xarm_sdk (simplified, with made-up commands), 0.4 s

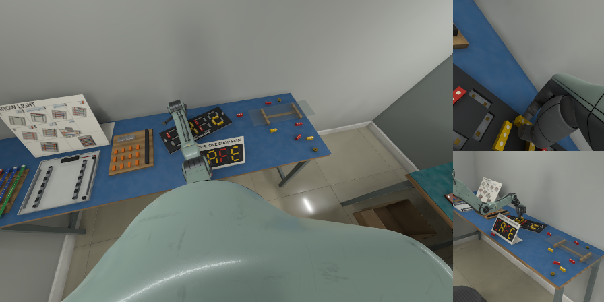R 824 78 45, 5 -17 -98, 97 24 1, 1, tips 20 40 149, 22 69 151, 8 53 81, -13 50 71. Base. Camera 96 -18 799, 50 -14 -86, -26 -96 0
arm.set_servo_cartesian([823.8, 78.1, 45.4, 179.2, 10.2, 103.6])
arm.set_gripper_position(11)
arm.move_thumb(19.6, 40.3, 149.0)
arm.move_index(21.7, 69.3, 150.7)
arm.move_middle(8.0, 52.6, 80.6)
arm.move_ring(-13.1, 49.8, 71.3)
base.move(0.0, 0.0, 0.0)

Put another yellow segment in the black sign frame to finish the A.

arm.set_servo_cartesian([824.0, 78.0, 42.0, 179.1, 10.3, 103.5])
arm.set_gripper_position(4)
arm.move_thumb(20.3, 45.7, 147.8)
arm.move_index(22.5, 63.7, 149.2)
arm.move_middle(7.9, 52.5, 81.2)
arm.move_ring(-13.1, 49.8, 71.2)
